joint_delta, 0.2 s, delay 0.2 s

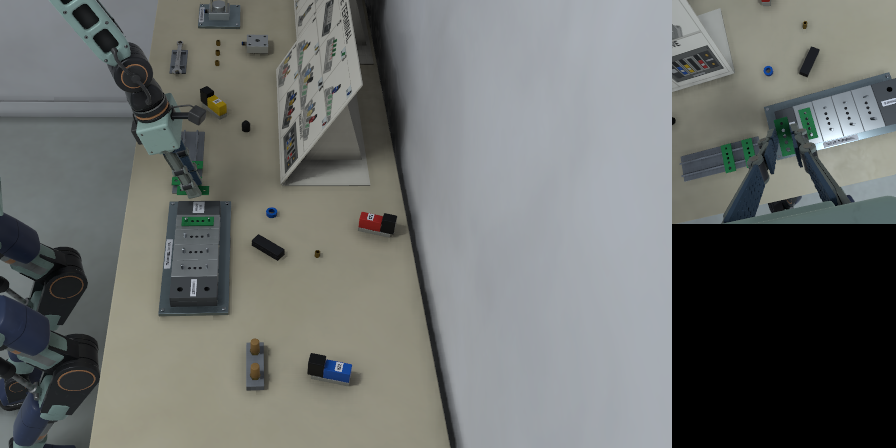R joints 22 19 10 134 -21 10 22, 444 -97 95, 30 -8 -95, -26 -97 0, 23. Torso joints 330. Camera 274 -1237 1157, 27 65 -71, 94 -32 7

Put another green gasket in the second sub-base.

R709523593472535514338492
